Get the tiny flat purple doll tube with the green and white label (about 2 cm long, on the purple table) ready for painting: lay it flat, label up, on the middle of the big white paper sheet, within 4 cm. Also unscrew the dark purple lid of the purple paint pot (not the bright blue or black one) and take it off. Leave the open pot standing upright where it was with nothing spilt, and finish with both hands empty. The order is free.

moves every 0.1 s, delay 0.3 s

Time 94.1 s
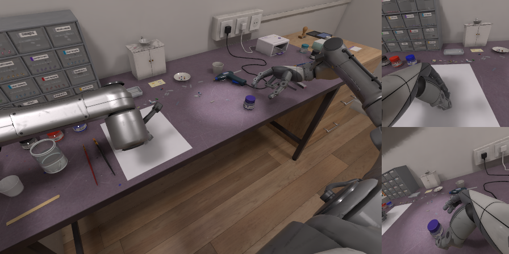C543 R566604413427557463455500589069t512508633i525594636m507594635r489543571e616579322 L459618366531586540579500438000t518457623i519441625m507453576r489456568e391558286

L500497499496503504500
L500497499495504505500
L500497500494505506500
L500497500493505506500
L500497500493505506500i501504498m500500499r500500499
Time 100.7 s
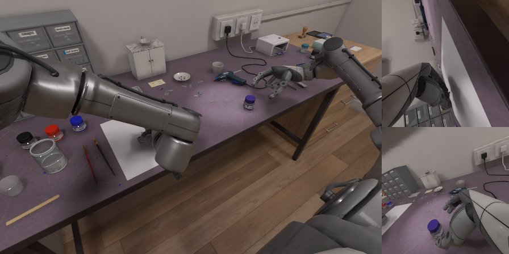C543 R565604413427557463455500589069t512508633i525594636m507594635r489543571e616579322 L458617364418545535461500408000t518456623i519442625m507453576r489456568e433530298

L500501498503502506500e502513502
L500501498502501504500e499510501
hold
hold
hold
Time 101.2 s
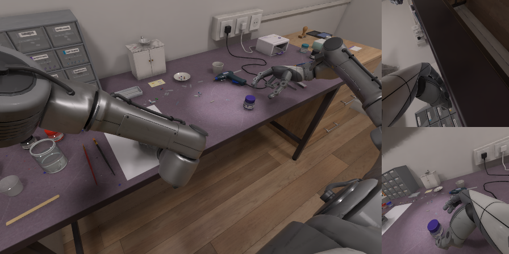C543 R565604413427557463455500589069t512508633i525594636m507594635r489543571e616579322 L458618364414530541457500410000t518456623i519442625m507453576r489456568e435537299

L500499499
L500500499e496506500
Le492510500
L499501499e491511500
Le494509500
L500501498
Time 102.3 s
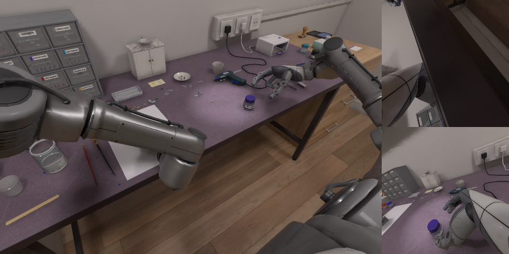C543 R565604413427557463455500589069t512508633i525594636m507594635r489543571e616579322 L458619364413527542456499410000t518456623i519442625m507453576r489456568e431542299

L500499499
hold
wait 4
Lt500499500i500502499
Lt500499500i500501500
Lt500501500i500499500
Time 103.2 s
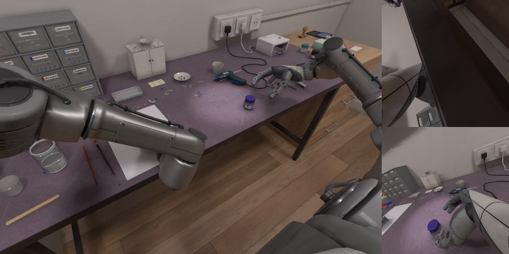C543 R565604413427557463455500589069t512508633i525594636m507594635r489543571e616579322 L458619364413527542456499410000t518456623i519442625m507453576r489456568e431542299

hold
Lt500502500i500498500
Lt499505500i499495500m500500502r500500502
Lt499508499i499493499r500501503
Lt498510499i498491499m500500502
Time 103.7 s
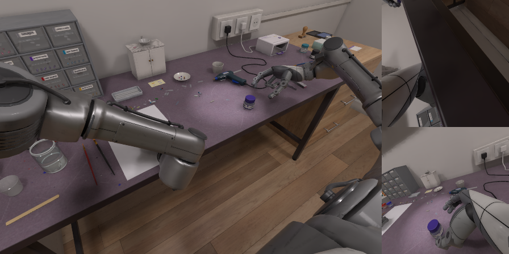C543 R565604413427557463455500589069t512508633i525594636m507594635r489543571e616579322 L458619364413527542456499410000t518457623i519441625m507453576r489456568e431542299

Lt499509500i499491500m499500502
Li499494500r500500501
hold
Lm500500501
hold
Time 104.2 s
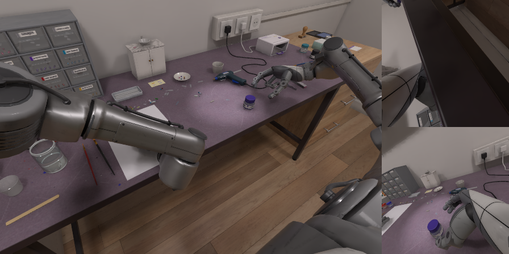C543 R565604413427557463455500589069t512508633i525594636m507594635r489543571e616579322 L458619364413527542456499410011t517469622i518429624m507453579r489457571e431542299

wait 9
L500498499
L500496499
L500493498
L500492498
L500489498
L500487498
L500484498
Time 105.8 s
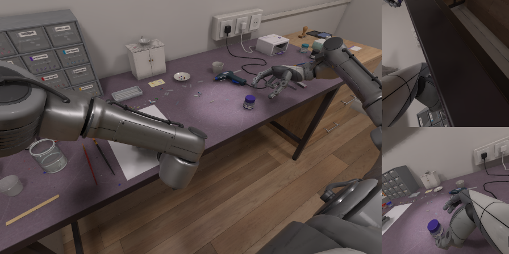C543 R565604413427557463455500589069t512508633i525594636m507594635r489543571e616579322 L458618364413527542456499410014t516470622i518428624m507453580r489457571e431541299

L500482498
L500480498
L501479497
L500480498e497490498
L500483497
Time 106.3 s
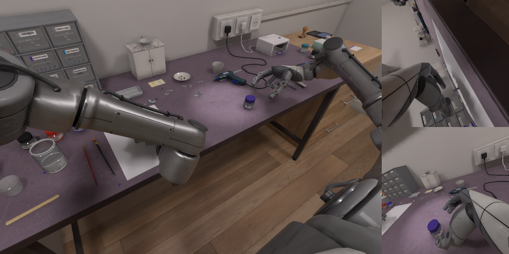C543 R565604413427557463455500589069t512508633i525594636m507594635r489543571e616579322 L458611364413527542456499410014t516470622i518428624m507453580r489457571e431536299

L500487498
L500490498
hold
hold
L499499499
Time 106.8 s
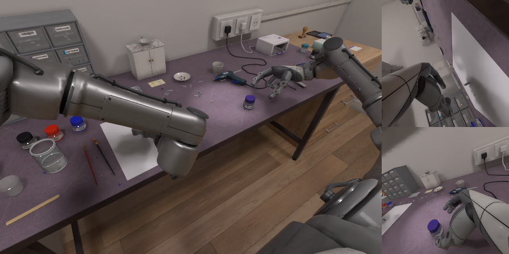C543 R565604413427557463455500589069t512508633i525594636m507594635r489543571e616579322 L459602363413527542456499410014t516470622i518428624m507453580r489457571e429530297

hold
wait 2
L499499499500499498500t501496500i501504500
L497499500500497497500t501495500i501505500
L495499500499496495500t501495500i501505500
L494500501499495494500t501495500i500505500
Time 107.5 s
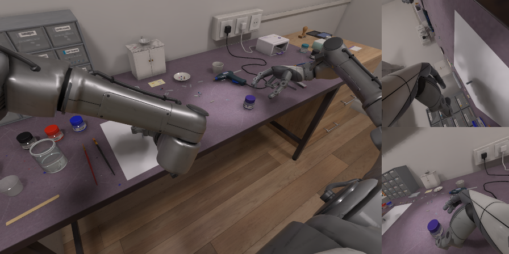C543 R565604413427557463455500589069t512508633i525594636m507594635r489543571e616579322 L458601363413527542456499410014t516470622i518428624m507453580r489457571e429529297

L493501501498493492500t501495500i500505500
L492503502498492491500t501495500i500505500
L492504502497491490500t501495500i501506500
L492505502497491490500t501495500i501506500
L494505501498491490500t501495500i501506500
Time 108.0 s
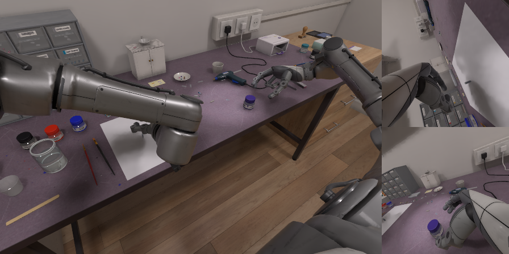C543 R565604413427557463455500589069t512508633i525594636m507594635r489543571e616579322 L456602363413537533465501406002t518462622i519435624m507453580r489457571e426530297

L494506501498492490500t500499500i500502499
L495506501498492490500t501493497i501508496m500500499r500500499e493515501
L495507501498492490500t502484492i503516490m500500497r500500497
L497509500498493492500t503475487i505523484m500500496
L498510500498495494500t502481491i504518489m500500496r500500497
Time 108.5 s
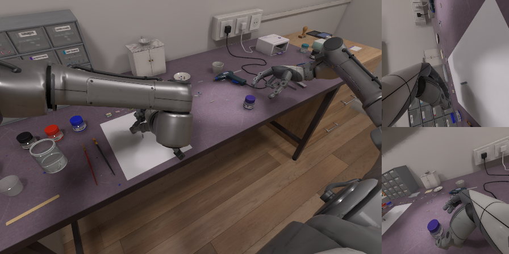C543 R565604413427557463455500589069t512508633i525594636m507594635r489543571e616579322 L453606364417554518480502402000t518457622i520442624m507453580r489457571e422534297

L500511500499497497500t502488495i502512493m500500497r500500497
L500513499t501495498i501505497m500500497r500500497
L500513499t500501500i500499500m500500497r500500497
L500512499t500502500m500500497r500499497
L500509499m500500497
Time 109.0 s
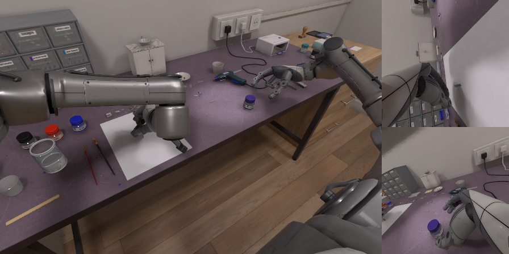C543 R566604413427557463455500589069t512508633i525594636m507594635r489543571e616579322 L452612365422562508490500401000t519454621i522444623m507453575r489457567e420540297

L499506498m500499499r500498499
L499503498t501495498i501505497m500499501r500499501
Lt503485493i502514491
L500499499t505477488i504521484m500499500r499500500
Lt503483491i503516488m500500497r500499497
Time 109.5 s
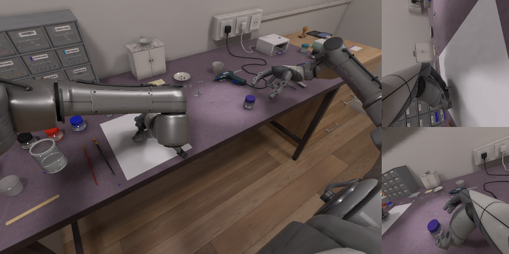C543 R566604413427557463455500589069t512508633i525594636m507594635r489543571e616579322 L452617364422562508490500401000t519457621i521442623m507453571r489455563e421543298

Lt502489495i502511493m500500497
Lt501496498i502504497m500500497r500499497
L500499499t499502501i500498501m500499497r500499497
L501499499t498509502i498493502m500501509r500503508
L502499499t499505502i499496502m500501512r500503511
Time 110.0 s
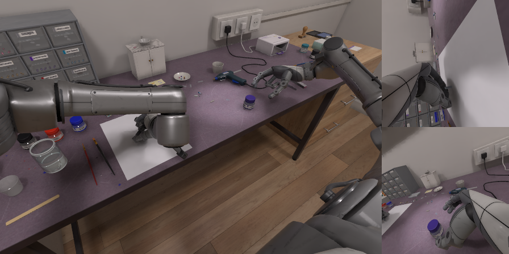C543 R566604413427557463455500589069t512508633i525594636m507594635r489543571e616579322 L452617364422562508490500401000t519454620i521444621m507452569r489454561e421544298

L502499499m500501511
L502499499i500501501
L503499499t500499500i499502500
L503499499t500498500i499503500
L503498499t501497500i500503500
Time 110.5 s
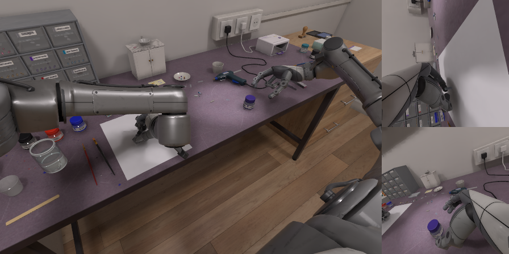C543 R566604413427557463455500589069t512508633i525594636m507594635r489543571e616579322 L452617365422562508490500401000t518460622i520439624m507453580r489456571e421544298

L502498499i500503500
L502499499t500497500
L502499498t501497499i501503498
L502499498t503487494i503513491m500500497r500500498
L502499498t505478488i505521484r500500497
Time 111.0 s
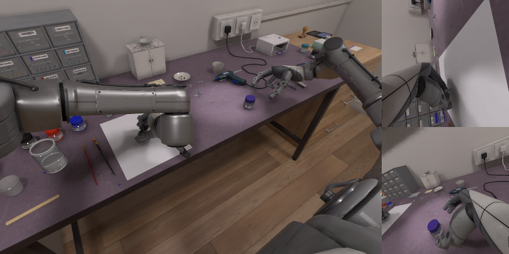C543 R566604413427557463455500589069t512508633i525594636m507594635r489543571e616579322 L454617365422562508490500401000t518457622i520442624m507453580r489456571e422544298

L502499499t504483492i504516489m500500496r500500497
L502499499t502491496i502509494m500500497r500500497
L502499499t500497499i501503498m500500497r500500497
Lt499503501i500498501m500500497r500500497
L500497499m500500497r500499497
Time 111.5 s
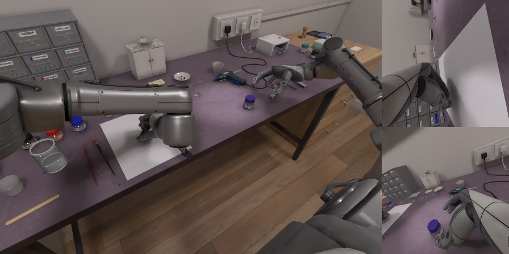C543 R566604413427557463455500589069t512508633i525594636m507594635r489543571e616579322 L455617365422562508490500401000t519454620i520444622m507453577r489456568e423544298

L500495499m500500497
L500493499t501496498i501503497m500500499
L500491498t503486493i503513491
L499488498t505477488i505520485m500499499r500499499e499498500
L499486498t504483492i504515490m500500497r500499497
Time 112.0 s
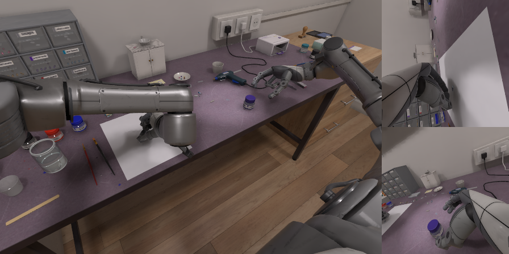C543 R566604413427557463455500589069t512508633i525594636m507594635r489543571e616579322 L456616365422562508490500401000t518458621i520442623m507453572r489455564e424544298

L499486499t502489495i502510494m500500497
L500487499t501497499i502503498m500500497r500499497
L500489499t499503501i500497501m500499497r500499497
L500491499t499504502i500496502m500499498r500499499
L499494499t499504501m500500502r500500502
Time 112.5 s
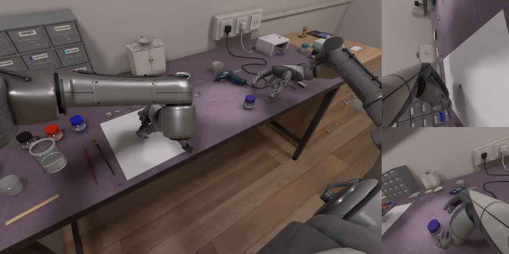C543 R566604413427557463455500589069t512508633i525594636m507594635r489543571e616579322 L456610364422562508490500401000t519454620i520444621m507453569r489454561e423540298

Lt500497499i500504499m500501504r500501505
Lt503486494i503515492m500501505r500502504
Lt505477489i505523485m500500502r500501501
Lt504483492i505517488m500499499r500500499
Lt502489497i502507498m500499499
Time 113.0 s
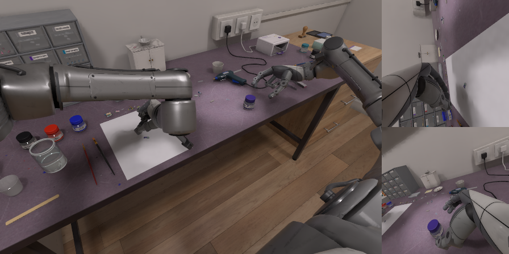C543 R566604413427557463455500589069t512508633i525594636m507594635r489543571e616579322 L455608365422562508490500401000t519457621i520443622m507453570r489454562e422538298

L500499499t498506510i498487512m500500502r500500501
Lt493530517i495456516m500501506r500501504
Lt490556510i496446509m499500507r500502507
Lt492550502i499459499m499500507r500502507
Lt496528497i501480496r500501505
Lt499509498i500493498
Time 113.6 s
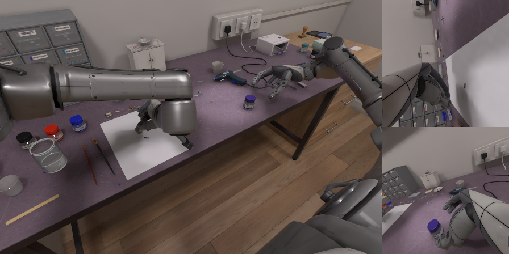C543 R566604413427557463455500589069t512508633i525594636m507594635r489543571e616579322 L456608365422562508490500401005t517462630i518428635m507453573r489455564e422538298

Lt500503499i500498500
Rt500502501m500499500 Lt500501500i500505502
R499499498t501504501i500496500m500496500 L501497498500500498500t501497500i500511502
R498499498t500507500i500497500m500497500r500500499 L502494498500501497500t501492501i499512502
R497500498t500499500i501500500m500499500r500500499 L504491499499502495500t502489501i500510500
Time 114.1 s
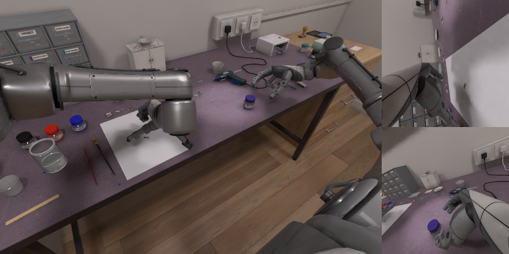C543 R566604413427557463455500589069t512508633i525594636m507594635r489543571e616579322 L456608365422562508490500401075t509510633i517385633m506453580r489457571e422538298

R496501497t500500499i500499500m500499500r499500500 L506488499499503493500i500508500
R495502497t500499500r500500501 L507485498498504491500i500509500
R494503496i500498500 L509482498498504489500t501496499i500511500
R493503496 L510482497498504487500t501493500i500511500
R493503496 L511483497498505487500t502490500i500504500
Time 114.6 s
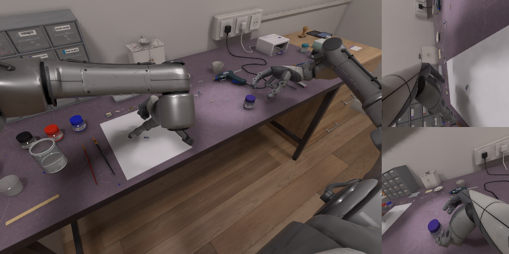C543 R565604413427557463455500589064t512511634i526592636m507591635r489543571e616579322 L458605365427567509487500401057t510499635i516401635m506453580r489457571e420536297

R494503497 L511484496497505487500t502490500i500504500e483503495
R494504496 L512485495497505487500t502490500i500503500
R494504496 L511485495498505487500t500497500i500507499
R494504496 L512487495498505487500t500502500i500501500
R495503497 L512488495497505487500t500501500i499500500
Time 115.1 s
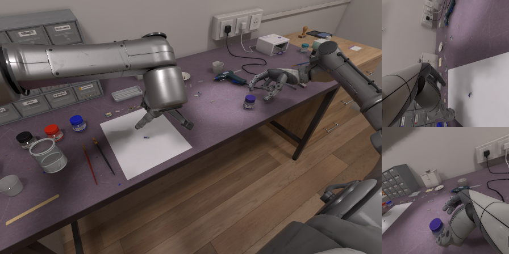C543 R562606412427557463455500589062t512512634i526590636m507590635r489544572e616581321 L464597364443582511479499402041t512490634i516413636m506453580r489457571e411534294

R494503496 L513490495496505488500t501498500i500499500
R494504496 L513490494496505488500
R495505495 L514491494496505488500t501496500
R495505496 L514491493496504487500t501487498i501513498m500500499r500500499
R495504496 L515492492495505487500t500501500i500499500m501500500
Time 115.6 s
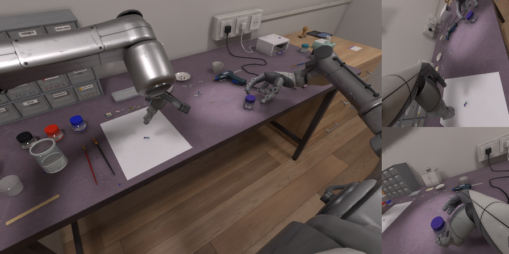C543 R559609411427557463455500589062t512512634i526590636m507590635r489544572e617583320 L471592362464593511470500405036t513486634i516416635m506453580r489457571e405536292

R495504496 L515493491495505488500t500501500m500500501r500500501
R495504495 L515493490495505488500i499493501m500500501r500500501
R496504496 L514495491496504489500
R496503496 L512496492497504490500
R497502497 L510497493497503492500
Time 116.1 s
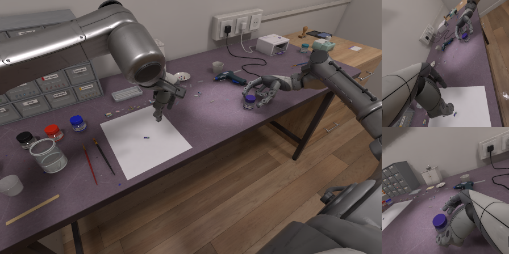C543 R556612409427557463455500589062t512512634i526590636m507590635r489544572e617585318 L480588358485599505462499408030t513481634i517418635m507453580r489457571e401540291

R498501497 L507497494498502494500
R499500498 L504498496
hold
hold
hold
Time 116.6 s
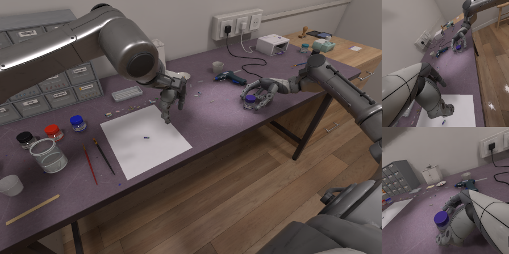C543 R555614408427557463455500589062t512512634i526590636m507590635r489544572e617586317 L486586355500600500456500410031t513482634i516416635m507453580r489457571e399546290

R500499498
R501500498
R501500498
R501500498
R501500498
R500501499
R500501499
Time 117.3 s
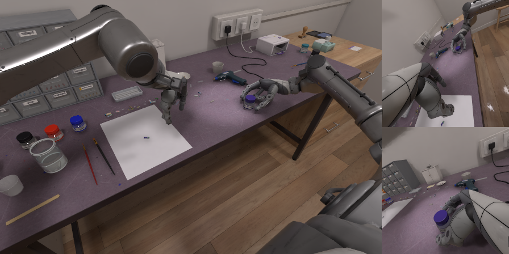C543 R555615408427557463455500589062t512512634i526590636m507590635r489544572e617586317 L487586354501600500456500410031t513482634i516416635m507453580r489457571e399546290

hold
hold
Rm500499500
Rt501504500i500496500m500496500
Ri500495500m500495500
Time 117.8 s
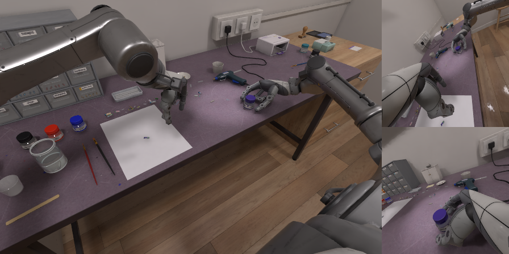C543 R555616408427557463455500589062t512512634i526590636m507590635r489544572e617587317 L487586354501600500456500410031t513482634i516416635m507453580r489457571e399546290

Rt501505500i500495500m500495500
Rt501504500i500495500m500495500
Rt501504500i500495500m500495500
Rt501504500i500495500m500495500
Rt501504500i500494500m500495500
Rt501504500i500494500m500495500
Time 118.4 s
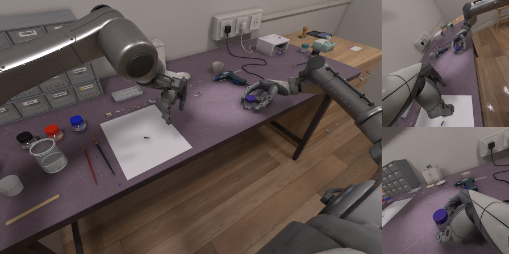C543 R555616408427557463455500589049t513518634i526583636m507583636r489544572e617587317 L487586354501600500456500410031t513482634i516416635m507453580r489457571e399546290

Rt501504500i500494500m500495500
Rt500499500i500494500m500495500
Rt500502500i500498500m500499500
Rt501512498i499495498m500496498r500500498
Rt502522496i499493498m500493497r500500497
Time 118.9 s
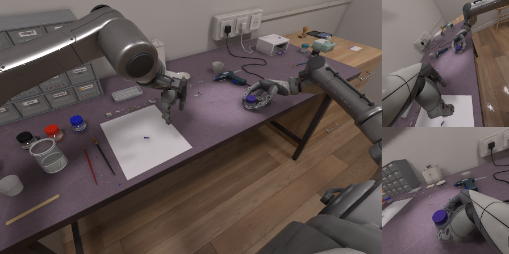C543 R555616408427557463455500589038t514522634i526576636m507576636r489544572e617587317 L487586354501600500456500410031t513482634i516416635m507453580r489457571e399546290

Rt502525494i498489497m500490496r500500497
Rt502523494r500500497
Rt502524494i498487497m500488496r500500497
Rt502523494r500500497
Rt502523494r500500497
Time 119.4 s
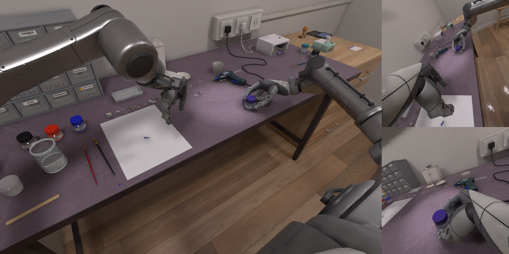C543 R555616408427557463455500589035t514524634i526575635m507575635r489544569e617587317 L487586354501600500456500410031t513482634i516416635m507453580r489457571e399546290

Rt502523494r500501497
Rt502524494r500501497
Rt502524494r500501497
Rt502524494
Rt502524494r500501498
Rt502524494
Rt502524494r500502499
Rt502524494
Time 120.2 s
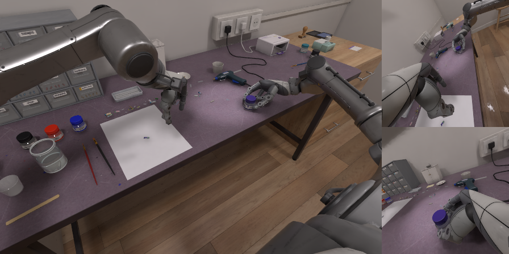C543 R555616408427557463455500589035t514524634i526575636m507575635r489545561e617587317 L487586354501600500456500410031t513482634i516416635m507453580r489457571e399546290

Rt502524494
Rt502524494
Rt502524494
R499496498t502524494
R498492498t502524494
R497488497500499500500t502524494
R495487496500498500500t502524494
R492489494500497500500t502524494m499489497
R489492491500496500500t502524494
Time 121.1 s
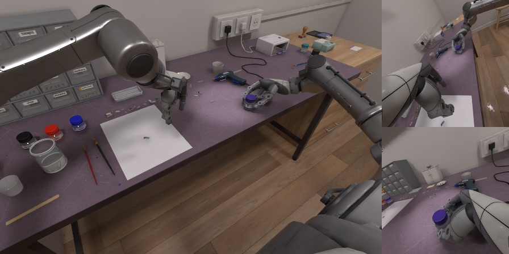C543 R555614407427557463455500589035t514523634i526574636m507575635r489547560e617586317 L487586354501600500456500410031t513482634i516416635m507453580r489457571e399546290

R486495489500495500500t502524494e499496503
R483496487500495500500t502524494e499498502
R480496485500495500500t502524494
R479497482500495500500t502524494
R478498481500495500500t502524494
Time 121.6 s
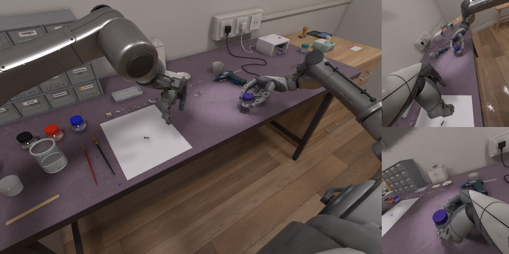C543 R550611404430557458449501586035t514524634i526574636m506575636r489547560e618584318 L487586354501600500456500410031t513482634i516416635m507453580r489457571e399546290

R477498481500495500500t501524494
R476498481500495501500t501524494
R476497481500495501500t501524494
R477498480500495500500t501524494
R477498481500495500500t501524494
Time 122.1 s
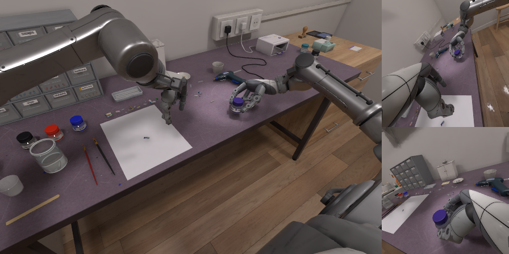C543 R538610395434557452441501581035t514524634i526574636m506575636r489547560e618585317 L487586354501600500456500410031t513482634i516416635m507453580r489457571e399546290

R478499482500495500500t501524494e497500504
R479499483500495500500t501524494
R479498482500494500500t501524494
R479498482500495501500t501524494
R478499481500495501500t501524494
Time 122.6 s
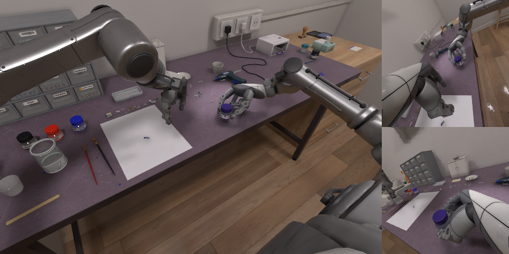C543 R527610386439557446434501575035t514524634i526574636m506575636r489547560e618586317 L487586354501600500456500410031t513482634i516416635m507453580r489457571e399546290

R478499481500495500500t501524494
R478500481500495500500t501524494
R479500482501495500500t501524494
R480501482500495500500t501524494
R480500483500495500500t501524494
